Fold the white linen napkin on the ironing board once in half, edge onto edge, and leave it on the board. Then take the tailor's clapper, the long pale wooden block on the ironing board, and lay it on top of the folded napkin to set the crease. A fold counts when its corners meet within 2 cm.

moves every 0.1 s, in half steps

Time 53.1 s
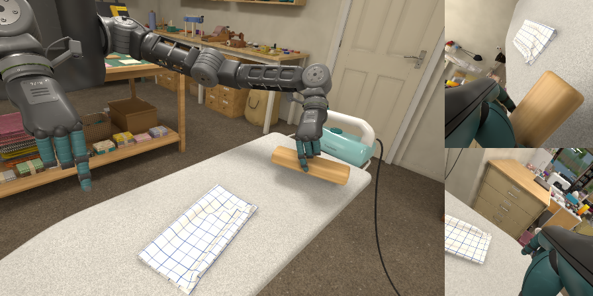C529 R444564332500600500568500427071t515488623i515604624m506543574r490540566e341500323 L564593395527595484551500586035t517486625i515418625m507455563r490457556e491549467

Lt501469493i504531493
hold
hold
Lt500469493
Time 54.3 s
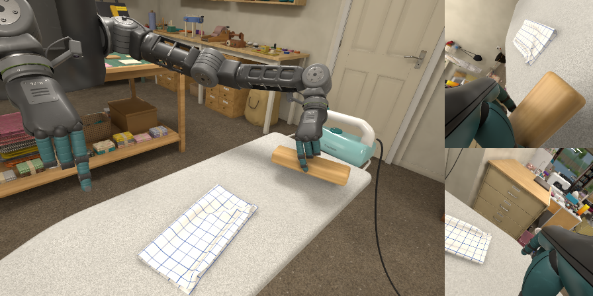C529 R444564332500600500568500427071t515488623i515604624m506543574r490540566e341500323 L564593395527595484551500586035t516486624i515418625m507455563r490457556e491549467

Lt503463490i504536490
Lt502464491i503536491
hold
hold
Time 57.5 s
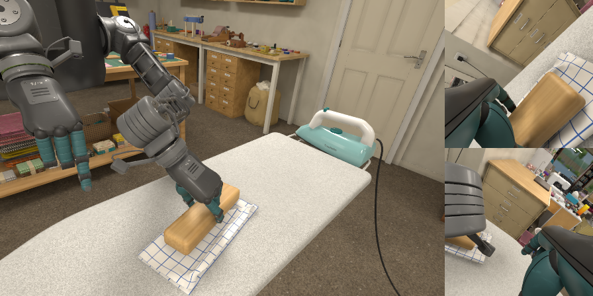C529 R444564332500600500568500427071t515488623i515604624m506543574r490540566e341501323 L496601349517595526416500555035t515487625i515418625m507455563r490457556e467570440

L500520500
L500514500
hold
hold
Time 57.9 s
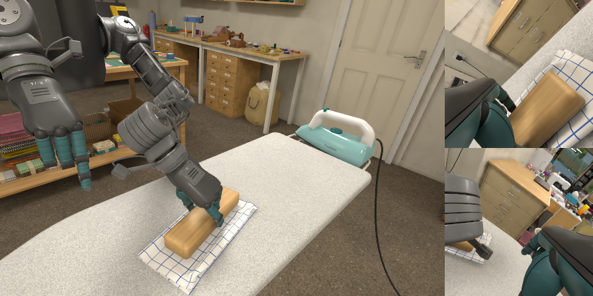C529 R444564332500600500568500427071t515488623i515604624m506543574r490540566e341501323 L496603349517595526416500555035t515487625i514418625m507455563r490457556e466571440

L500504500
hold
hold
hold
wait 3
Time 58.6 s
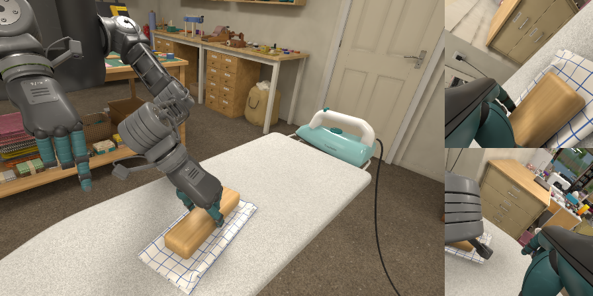C529 R444564332500600500568500427071t515488623i515604624m506543574r490540566e341501323 L496603349517595526416500555035t514487624i514418625m507455563r490457556e466571440

hold
hold
hold
Lt502465491
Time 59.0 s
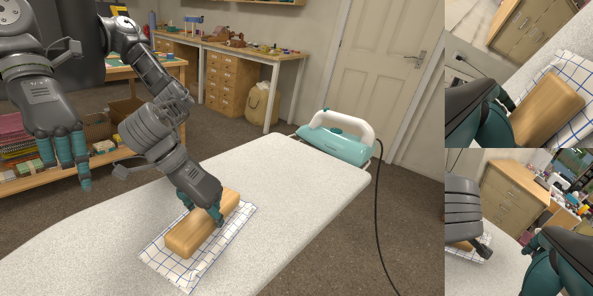C529 R444564332500600500568500427071t515488623i515604624m506543574r490540566e341501323 L496603349517595526416500555035t514487624i514418625m507455563r490457556e466571440

hold
hold
Lt505462490i505538490
hold
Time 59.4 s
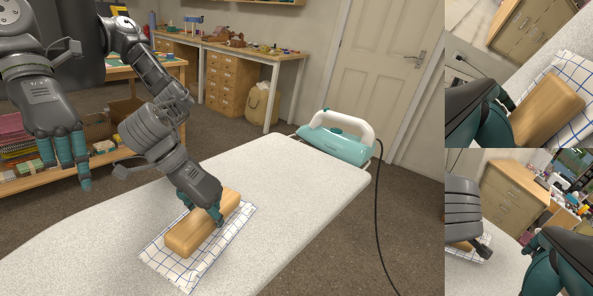C529 R444564332500600500568500427071t515488623i515604624m506543574r490540566e341501323 L496603349517595526416500555035t513486624i515418625m507455563r490457556e466571440

L498500501
hold
hold
hold
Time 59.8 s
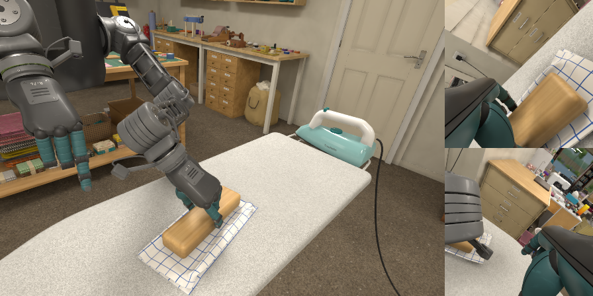C529 R444564332500600500568500427071t515488623i515604624m506543574r490540566e341501323 L496603349517595526416500555035t514486624i517418626m507455563r490457556e466571440

L500500500
hold
hold
hold
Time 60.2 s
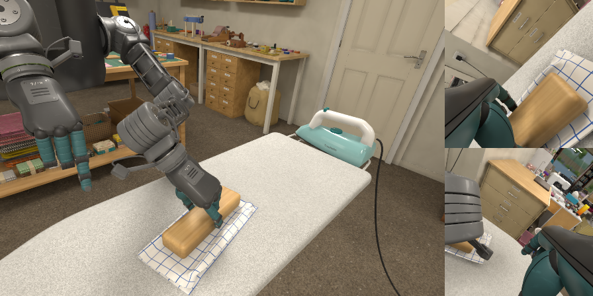C529 R444564332500600500568500427071t515488623i515604624m506543574r490540566e341501323 L496603349517595526416500555035t514486624i517418626m507455563r490457556e466571440

hold
Lt502478497i500522497
L502502499t500498500i500502500
Lt500502500i500498500
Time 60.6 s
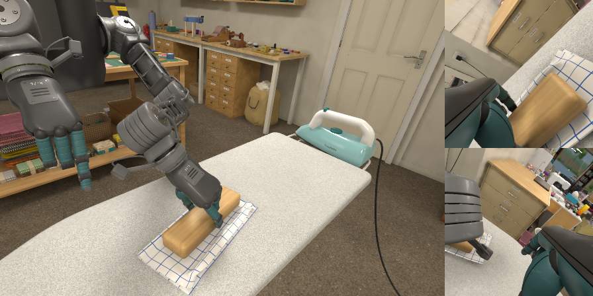C529 R444564332500600500568500427071t515488623i515604624m506543574r490540566e341501323 L496603349517595526416500555036t513488625i516418626m507455563r490457556e466571440

Lt500503500i501496500
Lt501510499i501491500m500501502r500501502
Lt502522498i500482499m500501506r500501505
L500500500t501522498i499484499m500501508r500502506
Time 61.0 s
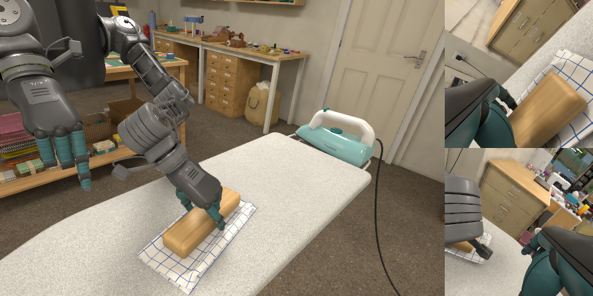C529 R444564332500600500568500427071t515488623i515604624m506543574r490540566e341501323 L496603349517595526416500555054t514500624i517406626m507456565r490458558e466571440

Lt501513499i499488498m500501507r500502506
Lm500500505r500501505
Li499498499
Lt500499500m500499502r500500502
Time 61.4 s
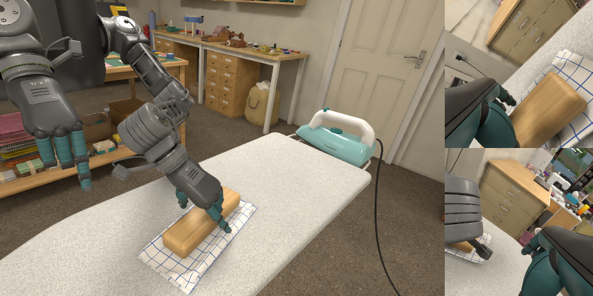C529 R444564332500600500568500427071t515488623i515604624m506543574r490540566e341501323 L496603349517595526416500555072t515513623i516395624m507457573r490460565e466571440

Lr500500501
L500498500
L500494500
L500486500
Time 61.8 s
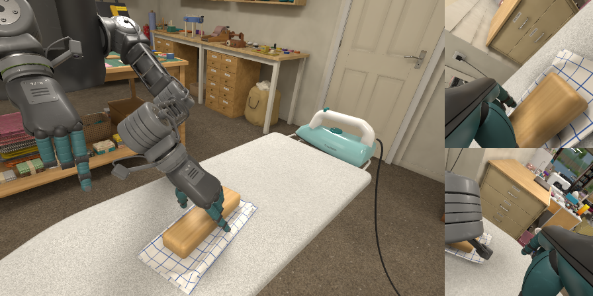C529 R444564332500600500568500427071t515488623i515604624m506543574r490540566e341501323 L496602349517595526416500555071t515512623i515397625m507456574r490460566e466571440

L500476500
L500462500
L500448500
L503436508498500501500
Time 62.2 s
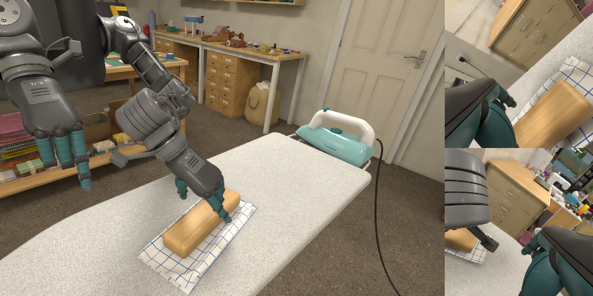C529 R444564332500600500568500427071t515488623i515604624m506543574r490540566e341501323 L496595349517595526416500555071t515512623i515397625m507456574r490460566e467568439

L508430523497504503500
L519432544494506506500
L529438566492508507500e556488565
L534448581490510508500e562490583
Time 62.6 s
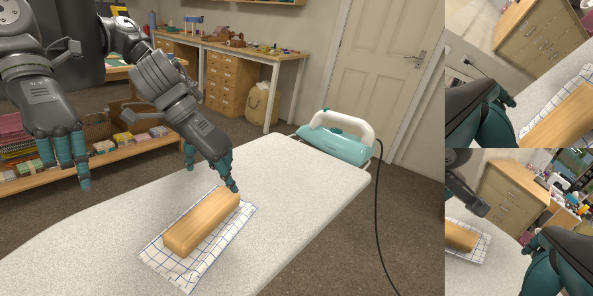C529 R444564332500600500568500427071t515488623i515604624m506543574r490540566e341501323 L499582355515596522418500557071t515512623i515397625m507456574r490460566e475566447

L538454588491510510500e550500586
L537464591491510510500
L538468593491510510500
L541470596491510510500
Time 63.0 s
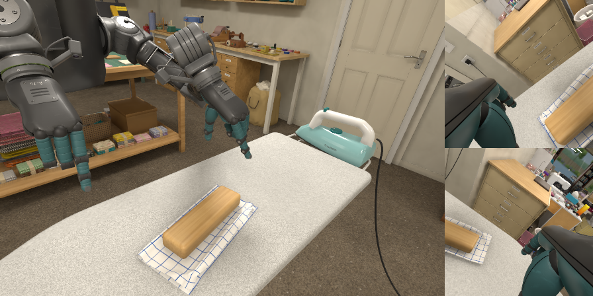C529 R444564332500600500568500427071t515488623i515604624m506543574r490540566e341501323 L507573374511599513423500564071t515512623i515397624m507456574r490460566e484568466

L543472595491510510500
L539478590491510510500
L534482581492510507500
L529484568492510507500
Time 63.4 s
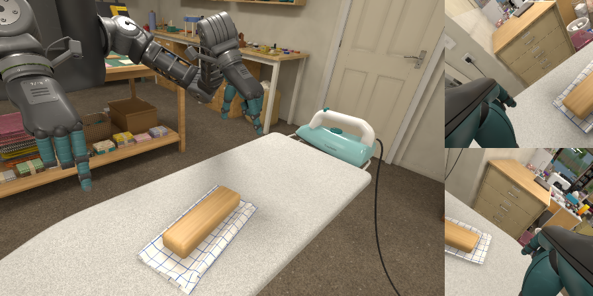C529 R444564332500600500568500427071t515488623i515604624m506543574r490540566e341501323 L516566395504600504429500570071t515512623i515397624m507456574r490460566e486570484

L524488551492508507500
L516492535494506506500
hold
hold
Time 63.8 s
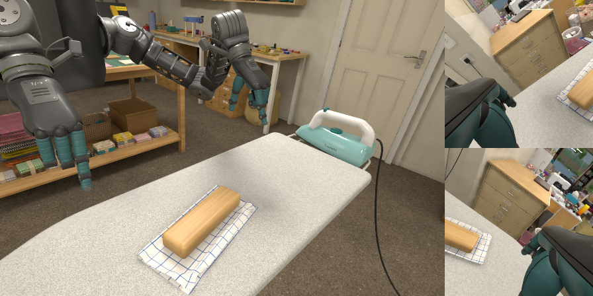C529 R444564332500600500568500427071t515488623i515604624m506543574r490540566e341501323 L520564403500600499432501573071t515512623i515396624m507456574r490460566e486570492

hold
L500500500
hold
hold
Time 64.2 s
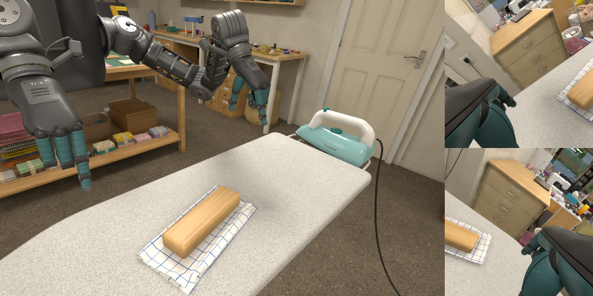C529 R444564332500600500568500427071t515488623i515604624m506543574r490540566e341501323 L520565403500600500432500573071t515512623i515396624m507456574r490460566e486570492

hold
hold
hold
hold
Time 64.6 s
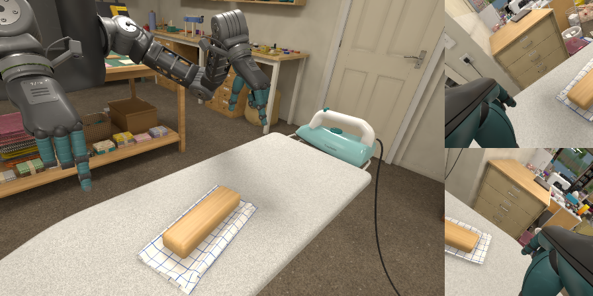C529 R444564332500600500568500427071t515488623i515604624m506543574r490540566e341501323 L520565403500600500432500573071t515512623i515396624m507456574r490460566e486570492

hold
hold
hold
hold
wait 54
done
